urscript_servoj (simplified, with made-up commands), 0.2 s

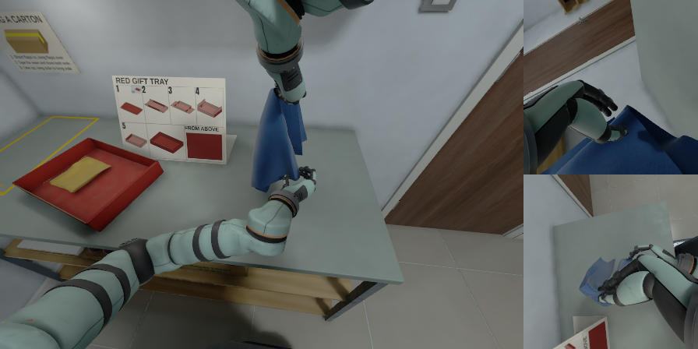R joints 152 27 -122 80 -78 70 9, 589 33 1134, 82 33 -47, -24 -55 -80, 0, tips 12 32 106, 20 41 105, 6 41 107. L joints 50 24 -54 117 1 -79 13, 538 -15 931, 92 25 -31, -31 93 -17, 28, tips 13 -20 105, 18 -60 106, 3 -60 105. Torso joints 194. Base. Head 8 36. Camera 178 13 1313, 67 11 -73, 14 -99 -3
right: servoj([2.6520, 0.4762, -2.1321, 1.4018, -1.3583, 1.2189, 0.1572])
right: rq_move(255)
right: set_thumb([0.012, 0.032, 0.106])
right: set_index([0.020, 0.041, 0.105])
right: set_middle([0.006, 0.041, 0.107])
left: servoj([0.8717, 0.4130, -0.9409, 2.0442, 0.0212, -1.3748, 0.2332])
left: rq_move(167)
left: set_thumb([0.013, -0.020, 0.105])
left: set_index([0.018, -0.060, 0.106])
left: set_middle([0.003, -0.060, 0.105])
set_torso([0.194])
set_base([0.000, 0.000, 0.0000])
set_head([0.1380, 0.6293])

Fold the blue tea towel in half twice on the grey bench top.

right: set_thumb([0.015, 0.057, 0.096])
right: set_index([0.016, 0.028, 0.099])
right: set_middle([0.004, 0.032, 0.102])
left: servoj([0.8786, 0.4202, -0.9390, 2.0257, 0.0186, -1.3510, 0.2338])
left: rq_move(165)
left: set_thumb([0.013, -0.019, 0.105])
left: set_index([0.017, -0.060, 0.106])
set_base([0.000, 0.000, 0.0005])
